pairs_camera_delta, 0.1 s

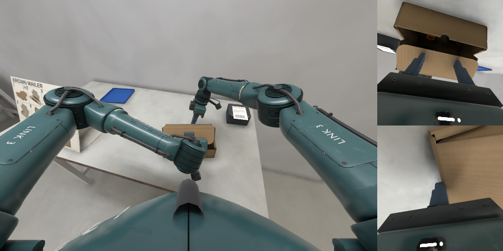R 25 -15 660, -26 77 58, 0 60 -80, 0. L 1 60 497, 0 -5 100, -100 1 0, 72. Base. Head 0 45. Camera 531, 0 -71 -71

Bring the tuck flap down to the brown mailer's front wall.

R: position x=+0 y=+0 z=+0 rotation rx=-0.1 ry=+0.0 rz=+0.0 | L: position x=+0 y=+6 z=+11 rotation rx=-0.1 ry=-0.1 rz=+0.0 grip=+1 | base forward=+0 left=+0 turn_left=+0.0
